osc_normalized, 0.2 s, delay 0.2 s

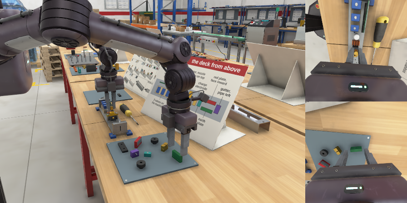R 539 -423 951, 0 0 -100, 18 -98 0, 52. L 424 -39 965, 1 1 -100, 100 0 1, 13. Base. Camera 230 -995 1329, 35 87 -34, 93 -37 0

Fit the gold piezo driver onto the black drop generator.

[0.000, 0.000, 0.000, 0.000, 0.000, 0.000, 0.05, -0.001, 0.000, -0.005, 0.000, 0.000, 0.000, 0.99, 0.000, 0.000, 0.000]
